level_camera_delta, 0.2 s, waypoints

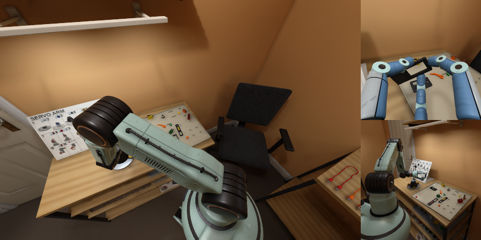R -291 573 480, 17 13 98, 93 31 -21, 31, tips 0 -23 146, 20 12 146, -21 12 146. Base. Head -48 48. Camera 1553, 0 74 67, 100 0 0

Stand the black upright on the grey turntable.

R485495486501489486485t499510497i493496497m510491495 B500500500
